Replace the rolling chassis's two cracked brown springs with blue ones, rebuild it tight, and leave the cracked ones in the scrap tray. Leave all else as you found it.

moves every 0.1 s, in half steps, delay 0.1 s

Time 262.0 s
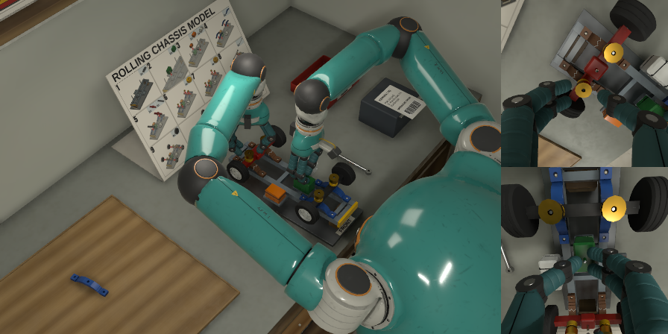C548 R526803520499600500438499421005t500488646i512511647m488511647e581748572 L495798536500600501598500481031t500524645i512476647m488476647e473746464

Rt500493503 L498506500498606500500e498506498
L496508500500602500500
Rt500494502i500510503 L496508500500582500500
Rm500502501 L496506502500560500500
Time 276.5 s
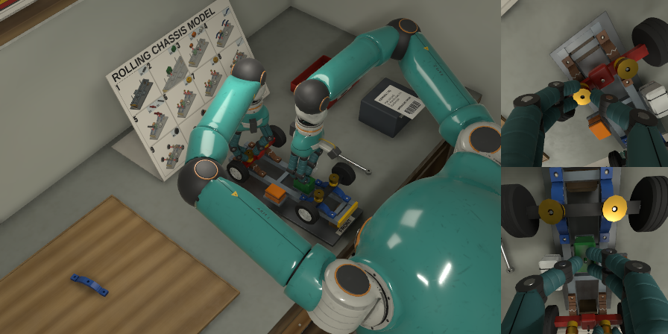C548 R527803520499600500438500422004t500489645i512510646m488510647e581749572 L495802536500600500594500533011t500515645i512487646m488485647e473747465

L496500502500404500500t500477488m500520491
L496500502500404500500t500479490i500514494m500519492
L496500502500404500500
Ri500507503m500503502 L496500502500404500500
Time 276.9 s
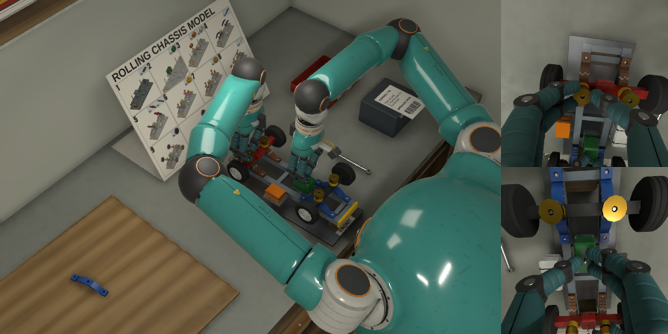C548 R527803520499600500438500422004t500489645i512510646m488510647e581749572 L494802536500600500550500587011t500515645i512487646m488485647e474745465

L496500502500404500500
L498500502500406500500e506482498
L498500502500404500500
Rt500494503 L498500502500404500500
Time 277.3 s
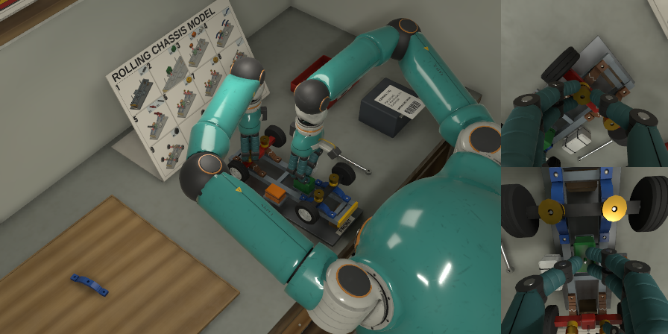C548 R527803520499600500438500422004t500489645i512510647m488510647e581748572 L494802536500600500481500598011t500515645i512487646m488485647e475743465

Ri500508502 L498500500500404500500t500478489i500516493m500520491
L498500500500404500500t500475487i500518492m500522490
L498500500500404500500t500476487i500517492
L498502500500406500500t500479490i500514494m500519492
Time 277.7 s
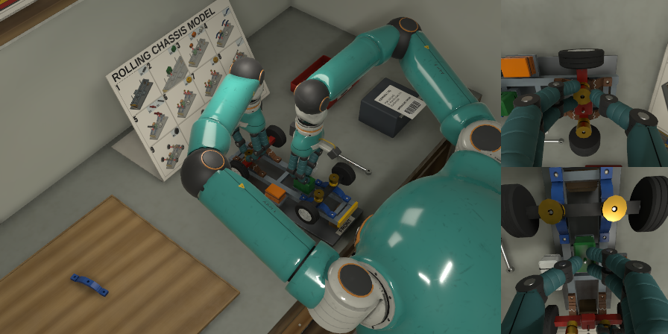C548 R527803520499600500438500421004t500489645i512511647m488510647e581748572 L494802536500600499421500561011t500515645i512487646m488485647e475740464

L498502500500406500500
Rm500504501e500512504 L500500500500404500500e506480498
L500502500500406500500t500476488i500516493m500521491e508478497
L498502502500424500500t500477488
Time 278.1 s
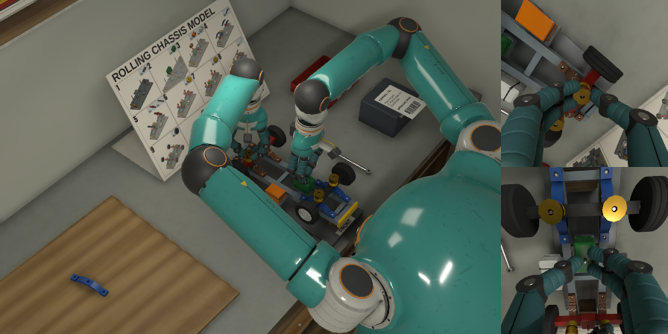C548 R527803520499600500438500421005t500489645i512511647m488510647e581748572 L494802536500600500400500495011t500515645i512487646m488485647e476737464

Rt500494503i500505503 L498500502500446500500t500476488
L498498502500470500500t500478489i500515494m500520491
Ri500504503 Lt500475487i500517493m500522490
L498496502t500472484i500520491m500525488
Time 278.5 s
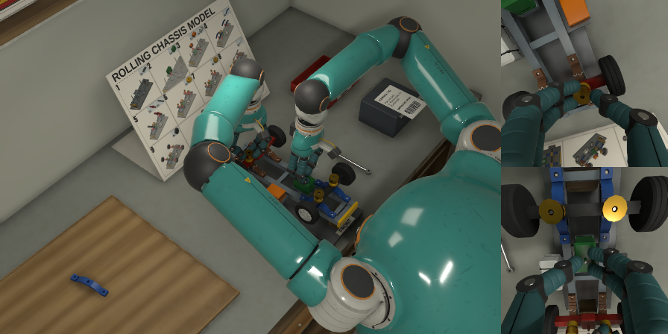C548 R527803520499600500438500422005t500489645i512512647m488511647e581748572 L494802535500600500411500454011t500515645i512487646m488485647e477735463

Rm500502501 Lt500471483i500521490m500526487
hold
Ri500504502
Rm500501501 Lt500478489i500516493m500520491
Rt500495502 Lt500492497i500506498m500507498
L498494502t500501500i500499500m500499500
Rm500501501 L498488502500504500500t500502500i500498500m500498500
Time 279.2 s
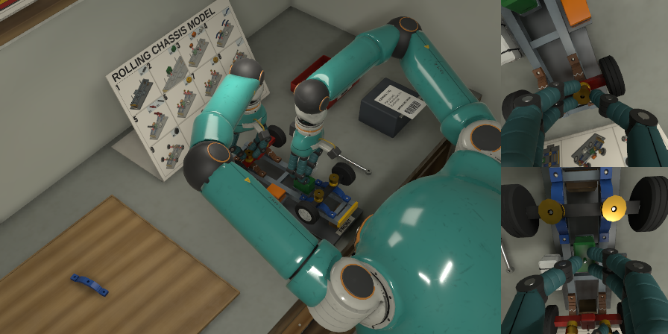C548 R526803520499600500438500422005t500489646i512511647m488511647e581747572 L494802535500600500411500454012t500515645i512487646m488485647e477735463

Ri500504502 L498484502500510500500t500503499i500497499m500497499
Rm500500501 L498488502500528500500t500504499i500497499m500496499
L500496502498550500500t500506500i500493500m500494500
Ri500504502 L498500502498578500500t500505501
